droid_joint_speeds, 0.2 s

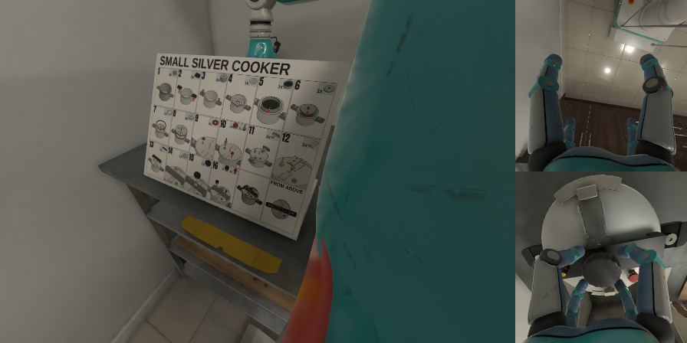R joints 30 87 -33 86 90 -85 -124, 403 -581 166, 0 0 -100, -64 77 0, 64, tips 0 -39 123, 38 0 123, 0 39 123, -39 0 123. L joints 61 81 -70 139 -99 78 -48, 302 297 148, 0 0 -100, -50 -87 0, 126, tips 0 73 123, 73 0 123, 0 -73 123, -73 0 123. Torso joints 508. Base. Head -60 38. Camera 119 -75 294, 39 -68 -62, -87 -50 0

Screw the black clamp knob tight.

[0.00, -0.01, 0.01, 0.00, -0.01, -0.02, -0.62, 0.48, 0.000, 0.000, 0.000, 0.000, 0.000, 0.000, 0.000, 0.000, 0.000, 0.000, 0.000, 0.000, 0.00, 0.00, 0.00, 0.00, 0.00, 0.00, 0.00, 0.00, 0.000, 0.000, 0.000, 0.000, 0.000, 0.000, 0.000, 0.000, 0.000, 0.000, 0.000, 0.000, 0.000, 0.000, 0.000, 0.00, 0.00, 0.00]
